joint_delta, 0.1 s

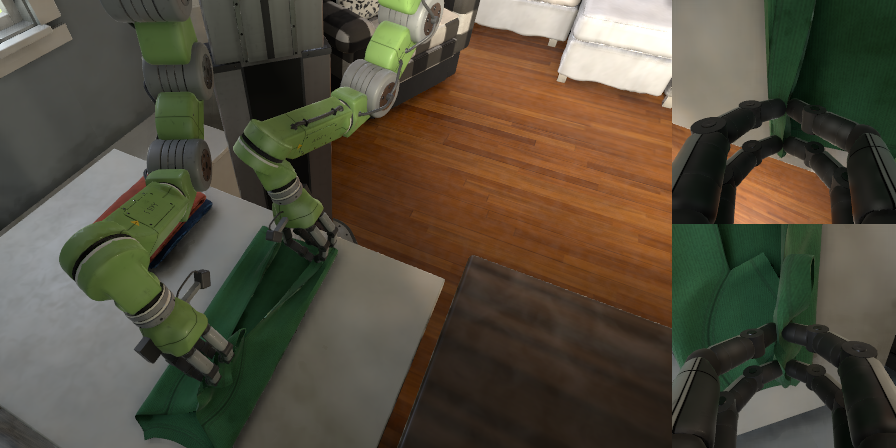R joints 17 -9 49 78 148 136 72, 519 -245 836, 24 27 -93, 63 69 36, 0, tips 18 -10 145, 18 6 143, -18 8 144, -18 -8 144. L joints -57 -36 75 66 104 140 -136, 329 -17 799, 25 27 -93, -63 -69 -37, 0, tips 18 8 144, 18 -6 143, -18 -8 144, -18 7 143. Torso joints 650. Base. Camera 828 -143 1490, -61 20 -76, 31 95 0

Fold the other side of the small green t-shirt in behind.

R527483479522541468495500t500520489i500474485m500472484r500527484 L480509492489485499518500t500481490i500525485m500529483r500473484
